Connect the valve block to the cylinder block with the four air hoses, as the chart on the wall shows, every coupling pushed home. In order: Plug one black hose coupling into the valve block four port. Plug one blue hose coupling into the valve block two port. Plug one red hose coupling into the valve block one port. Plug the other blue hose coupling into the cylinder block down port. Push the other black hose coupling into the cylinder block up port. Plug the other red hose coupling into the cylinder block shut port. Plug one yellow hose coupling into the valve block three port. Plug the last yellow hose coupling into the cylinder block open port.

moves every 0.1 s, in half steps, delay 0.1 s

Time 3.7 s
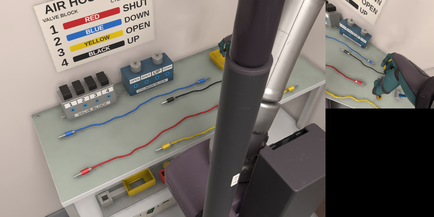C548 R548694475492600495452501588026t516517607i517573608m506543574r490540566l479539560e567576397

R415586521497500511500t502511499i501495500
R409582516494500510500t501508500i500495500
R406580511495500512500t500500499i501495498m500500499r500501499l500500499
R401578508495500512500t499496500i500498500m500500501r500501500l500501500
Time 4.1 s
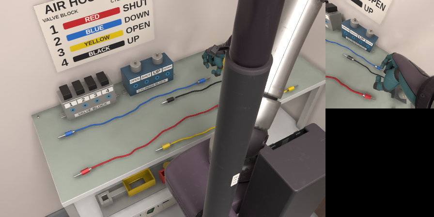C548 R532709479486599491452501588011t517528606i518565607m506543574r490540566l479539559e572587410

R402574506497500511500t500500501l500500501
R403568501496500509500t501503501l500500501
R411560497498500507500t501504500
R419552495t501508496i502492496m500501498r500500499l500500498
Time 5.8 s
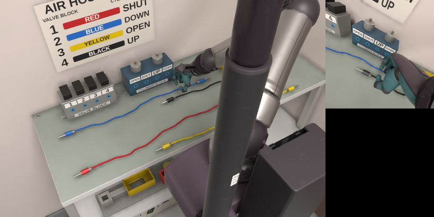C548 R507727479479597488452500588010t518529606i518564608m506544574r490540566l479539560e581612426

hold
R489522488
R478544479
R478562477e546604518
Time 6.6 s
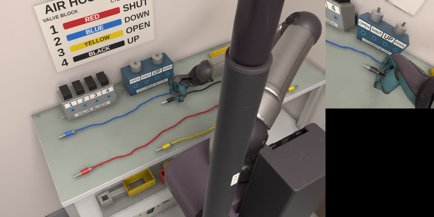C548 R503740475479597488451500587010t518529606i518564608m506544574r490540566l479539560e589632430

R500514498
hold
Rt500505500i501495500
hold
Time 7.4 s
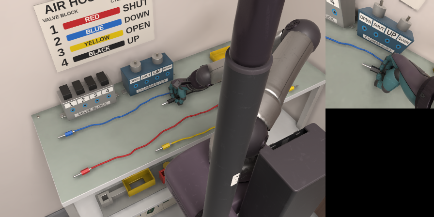C548 R503742475479597488452500588002t518534606i518558608m506544574r490540566l479539560e589634430

Rt500500499i500499499r500500499
Rt500503498i501496498m500500498r500500497l500500498
Rt501507497i502491496m500500497l501500497
Rt501508497m500500497r500500497
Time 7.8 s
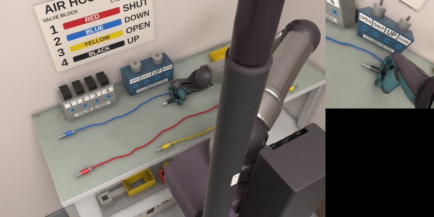C548 R503743475479597488452500588000t518535605i519556607m506544573r490540565l478539559e589634430

Ri501493497m500500497r500500497l501501497
Rt500506498m500500497r500500497
Rt500503499i500496499m500500497r500500497l500500498
Rt500504498i500495498m500500497r500500497l500500498
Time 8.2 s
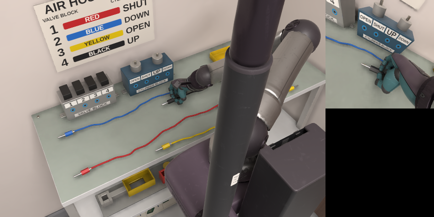C548 R503743475479597488452500588000t518536605i519555607m506544569r491540561l479540555e589634430

Rt501506498i501494498m500500497l500500498
Ri501493497m500500497r500501497l500501498
R500498498t501509496i502492496m500500497l500501498
R500486498500502500500i502491496
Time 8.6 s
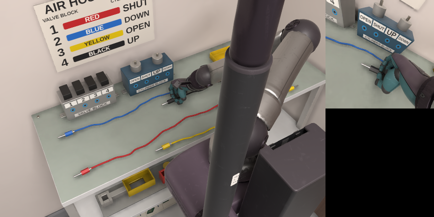C548 R503742475479597488452500588000t518536606i519555607m506544565r491541558l479540553e589634430

R497468497500504500500m500501498r499501499l500501499
R491446490500510500500t500506498i499494497l500501499
R479432482500518498500t500504499i498496498r499502499e501464487
R457430469500528498500
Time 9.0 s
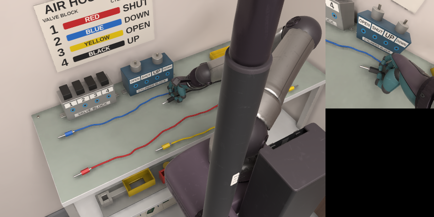C548 R502737475478597489455500589000t517536606i519555608m506545563r490542556l478542551e589629428

R435438454499538496500t501505498m500500501r500501500
R418458442499542496500t501506497i501494497
R408478436499544496500t501507497i501493496e437544553
R406494435497544497500t502508497e414552562
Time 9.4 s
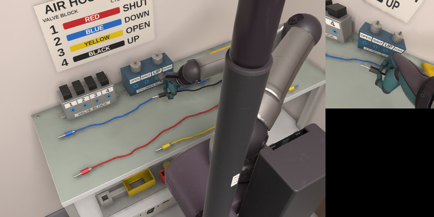C548 R491727467478597493476502597000t517535606i519555608m506545563r490543556l478542551e584632432

R403502433497546497500t502509496i502492495m500500499e391554566
R405506433497546497500t502510495i502491494e373552562
R403506433497544497500i502490494e359552553
R403508433497544497500e350550543
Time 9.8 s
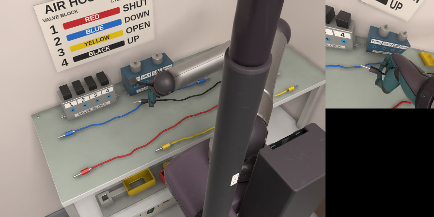C548 R474728456478598497503504600000t517536606i519555608m506545563r490543556l478542551e564641443

R403508433497544497500e343550531
R405508433497546497500e339548517
R405508433497546497500t502509496i502491495e340546504
R405506433498544499500t501506497i501494497e347550490
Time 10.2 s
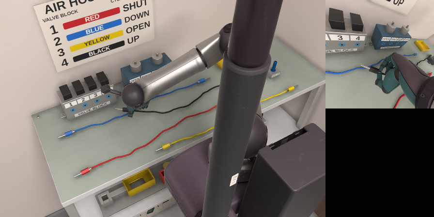C548 R457729446479598501529506595000t517536606i519555608m506545562r490543556l478542551e537650447

R405506433498544499500t501504498i500495498
R406508435498544499500m500500501e352528467
R411508442496544499500e358494459
R447500470496544499500e399468467
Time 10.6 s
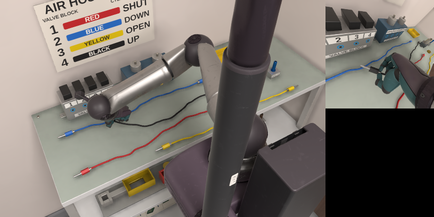C548 R441731434481598504554507584000t517535606i519555608m506545563r490543556l478542551e511655442

R489490507496544501500t501506498i501494497
R536486545496544501500t501507497i501493496
R561488565496544501500t501506498i501494497m500500499
R563494573496540501500t501505498i501495497e545470516
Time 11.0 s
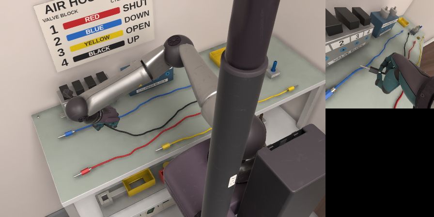C548 R439730436483598507574508567000t517535606i519555608m506545563r490543556l478542551e509651442

R550502570496534501500m500501500
R526510564498526500500m500500501
R509514551498520500500
R500510533
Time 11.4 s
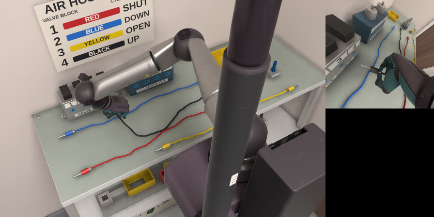C548 R446730448484598508586510551000t517535606i519555608m506545563r490543556l478542551e513648443

hold
hold
hold
hold
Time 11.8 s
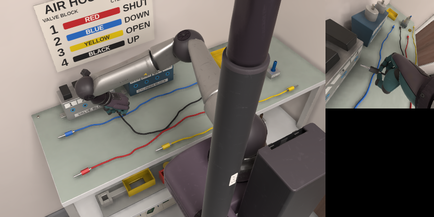C548 R446732451484598509587510548000t517535606i519555608m506545563r490543556l478542551e513649443

hold
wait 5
R504498501
hold
hold
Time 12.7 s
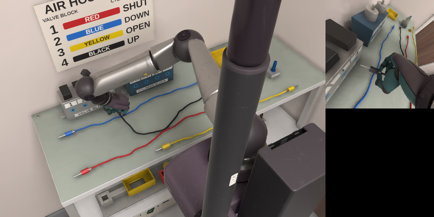C548 R446732451484598509587510548000t517535606i519555608m506545563r490543556l478542551e513649443

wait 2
R502498501500504500500
R501498506500510500500
R500498508500516500500
R499498511500518500500
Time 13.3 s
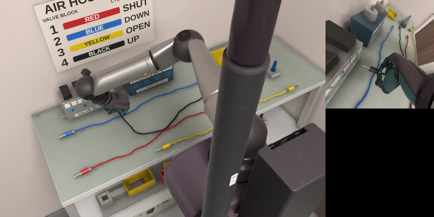C548 R446731452484598509589510545000t517535606i519555608m506545563r490543556l478542551e513649443

R497498511500516500500
R497498513
R497498511
R499498511
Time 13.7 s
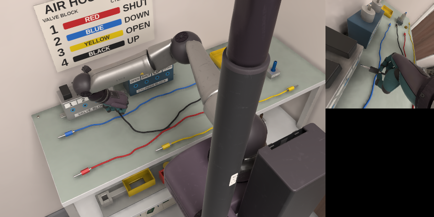C548 R445731454485598510592510537000t517535606i519555608m506545563r490543556l478542551e511650442

R498498509
R496498509
R496498509
R496498509
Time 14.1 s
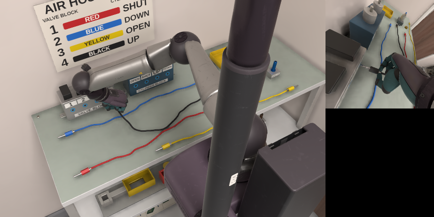C548 R444731456485598510592510537000t517535606i519555608m506545563r490543556l478542551e510650442

R499498511
R497498511
R496498509
R496498509
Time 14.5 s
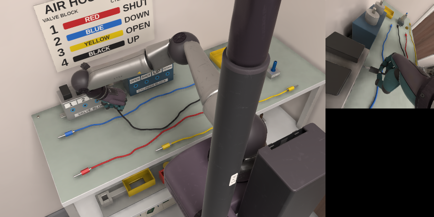C548 R443731458485598510592510537000t517535606i519555608m506545563r490543556l478542551e509650442

R498498509
hold
Rt502507497i501493496
hold
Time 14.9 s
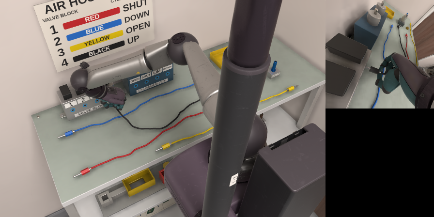C548 R443731459485598510592510537000t516536606i519555608m506545563r490543556l478542551e509650442

Rt503508496i502492495m500500499
Rt503509496i502491495
R499496506t503515492i503486491m500500501l500500501
R494496516t504522486i504480485r500500501
R489496523t505523484i505478483
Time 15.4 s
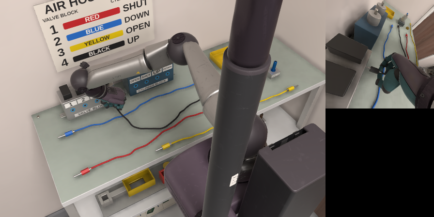C548 R443731460485598510592510537000t516537606i519555608m506545564r490543556l478542552e509650441

R488496526m500500499r500500499l501500500
R488496528l501500499
R488496534t505522485
R489496531
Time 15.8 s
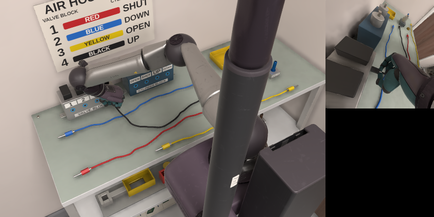C548 R441732463485598510592510537000t516538605i519555608m506545563r490543556l478542551e507651441

R493494522
R495494520
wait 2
R500494510
R506494501l499500500
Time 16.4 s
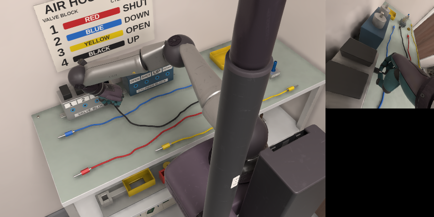C548 R440732463486598510592510537000t515538605i519555608m506545563r490543556l478542551e506651440

R508496498t505516490i504484488m500500502r500499502l500499501
Rt503503497i501498496m500499507r500498507l501499503
Rt502493502i499508499m500501507r500498506l501497506
Rt502491503i499510500m500501505l501498507
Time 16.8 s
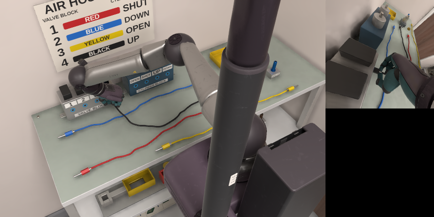C548 R440732463485598510592510537000t516536605i519556607m506544567r490541560l478541553e507650441

Rt502491503i499509501m500501504r500500502
Rt501494501i499503501r500500502l500500502
Rt500499499m500499503r500500502l500500501
Rt500502498i500499500m500499501r500500502
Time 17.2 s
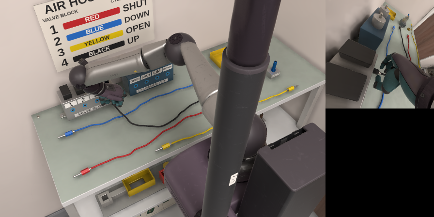C548 R441731463485598510592510537013t518527608i517565608m506545572r490540564l479539559e507650441

Rm500499501r500500502
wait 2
R502480493500490500500e505494503
R501462487502478500500e518480506
R495452481504464499500
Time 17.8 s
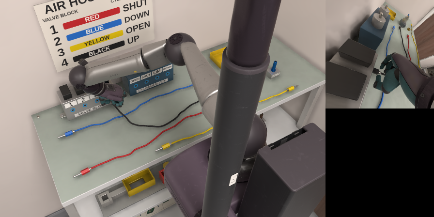C548 R441730463485598510591510540010t518529606i518565608m507544574r490540566l479539559e508649441

R488456478504458499500
R481466474504454499500
R477474473504454499500
R472480470504452499500
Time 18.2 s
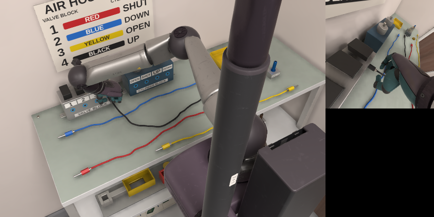C548 R438723459484598508578508561010t518529606i518565608m507544574r490540566l479539559e510643442

R470484470502452501500
R468486469502452501500
R468490471504454501500
R466492469504454501500
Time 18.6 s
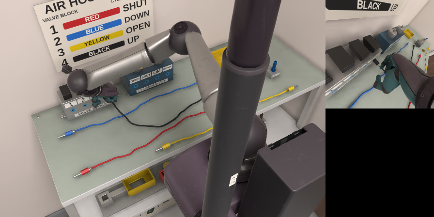C548 R432720453482598505558507581010t518529606i518565608m507544574r490540566l479539559e510639441

R466494469504452501500e502492500
R466496471502452501500e504498501
R466498471503452503500
R466498471503454503500
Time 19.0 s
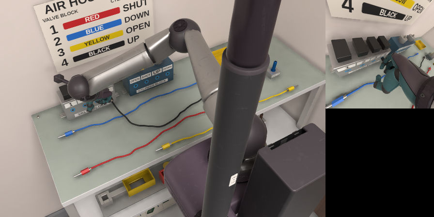C548 R426720448480598502533505594010t518529606i518565608m507544574r490540566l479539559e510638441

R466498471503454503500
R466500471503454503500
R464502472503452503500
R464504472503452503500
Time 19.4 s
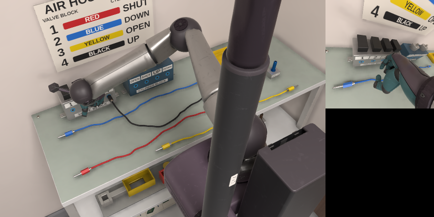C548 R419720443479598498505503600010t518529606i518565608m507544574r490540566l479539559e510637441

R466506471503452503500e507508504
R469510473503454503500e505516505
R469516475501454504500
R474526478501454506500
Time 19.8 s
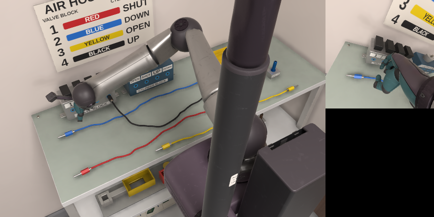C548 R413721439479598494477501597010t518529606i518565608m507544574r490540566l479539559e511638441

R482534484501456506500
R491526490501470504500
R497514497500484502500
hold
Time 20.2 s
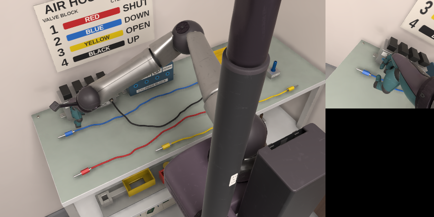C548 R409727436479597489455500589010t518529606i518565608m507544574r490540566l479539559e513641442

hold
R504498499
hold
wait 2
R491520496
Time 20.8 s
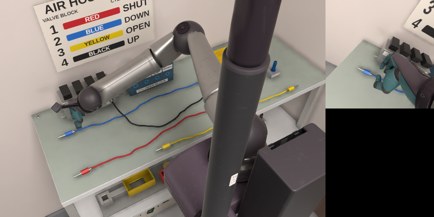C548 R409727436479597489454500589010t518529606i518565608m507544574r490540566l479539559e513641442

R480544493
R477562489e469552493
R482564492
R493558496
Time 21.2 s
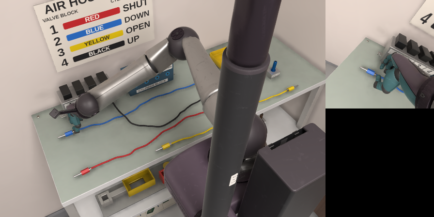C548 R406736435479597489454500589010t518529606i518565608m507544574r490540566l479539559e508648441

R500546498
R502528500
hold
hold
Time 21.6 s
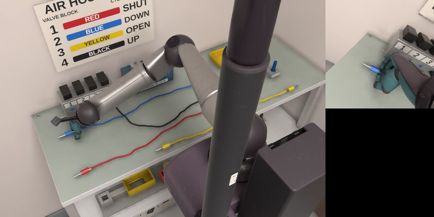C548 R405742434479597489454500589010t518529606i518565608m507544574r490540566l479539559e507652441

Rt500504500i501495500
hold
Ri500495500
Rt499502500i500495500
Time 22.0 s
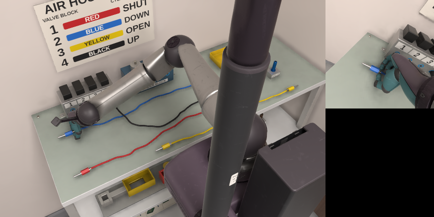C548 R405742434479597489454500589005t518532606i518560608m507544574r490540566l479539559e507652441

Rt499502500i500495500
Rt500503500i501495500
Rt500503500i501495500
Rt500500499i500498499
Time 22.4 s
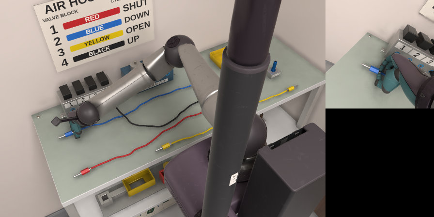C548 R405742435479597489454500589000t518534607i519556609m507543574r490540566l479539559e507652441

Rt501504497i501495496m500500498r500500498l500501498
Rt501508495i501493494m500500497r500500497l501500497
Rt501508497i502493496m500500497r500500497l501501497
Rt500504499i501495499m500500497r500500497l501501497
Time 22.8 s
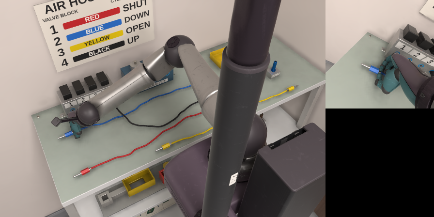C548 R405742434479597489454500589000t518535605i519555607m507544571r490540563l479539557e507652441

Rt500503499i500496499m500500497r500500497
Rt500504499i500496498m500500497r500500497l500500498
Rm500500497r500500497l500500498
Ri501495498m500500497l500500498
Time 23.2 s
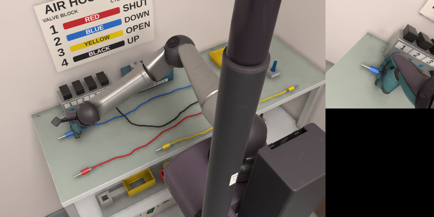C548 R405742434479597489454500589000t518535606i519555608m507544567r490540559l479540554e507652441

R501496498
R505486495500508500500m500501498r500501499l500501499
R506474490500518500500
R509466487498530499500
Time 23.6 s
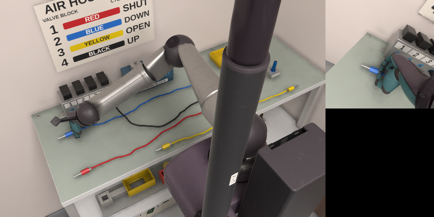C548 R406741434478597490458500591000t517534606i519554608m507545564r490541558l478541552e506651440

R511462487498538499500t501505498m500500499r499501499
R511462487497542497500e477492489
R512462489499544496500t501506497i501494497r500501499l500500499
R516464490499544496500t501507497i501493496r500501499
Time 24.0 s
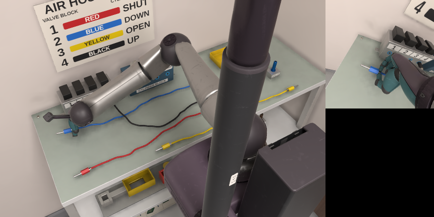C548 R407734432478597493480502598000t517535606i519554608m507545563r490542557l478541552e502649439

R516464490499544496500t501508497
R521466493497544497500t501509496i502492495l500501500
R521468493497546497500t501510495i502491494m500501499
R526470498497546497500t501510495i502490494
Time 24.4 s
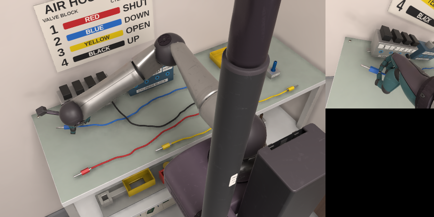C548 R410729431478598498507504600000t517535606i520554608m507545563r490543556l478542551e498647437

R528474497497544497500t501509496i501491495e488500493
R532478503498544499500t501510495e495506497
R534484506496544499500t501508496i502492495r500501499
R535488508496546499500t501509496i501491495
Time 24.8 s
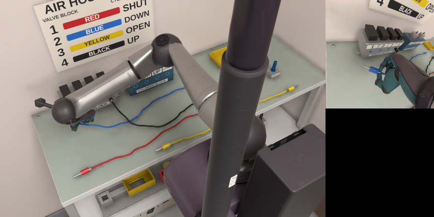C548 R415725431479598502533505594000t517535606i520554608m507545563r490543556l478542551e497647436

R537494509495546497500t501506497i500493496l500500499
R535498510498544499500t501504498i500495498
R534502514498544499500l501500500
R533506517496544499500t501505498m500499501r500500501
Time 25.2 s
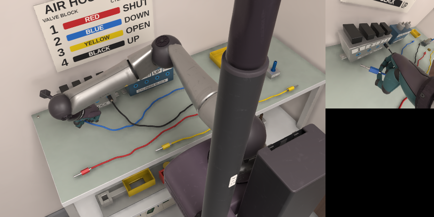C548 R421725433481598505557507582000t517535606i519554608m507545562r490543556l478542551e496649436

R529510518496544499500e498510499
R521516519496546499500e488504493
R514522521496544501500e484510492
R507526521496544501500e483518490
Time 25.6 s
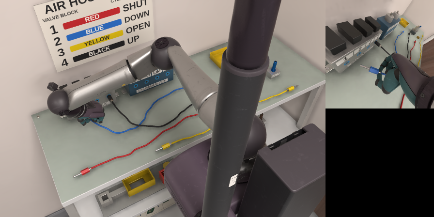C548 R424727437483598507577509563000t517535606i519554608m507544563r490543556l478542551e495650435

R500528518498540500500
R499520513498528500500
hold
hold
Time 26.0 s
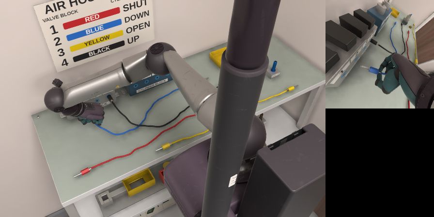C548 R424731440484598509587510547000t517535606i519554608m507544563r490543556l478542551e493653433

hold
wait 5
R502498501500506500500
R499498506500514500500
R499498511500522500500e485496489
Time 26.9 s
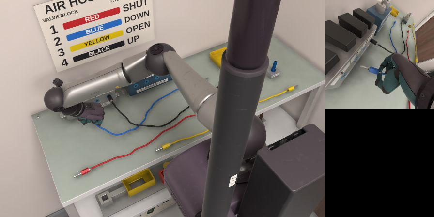C548 R424731440484598509588510546000t517535606i519554608m507544563r490543556l478542551e492654433

R499498513500524500500e476486485
R497496511500518500500
R496496509
R498498509
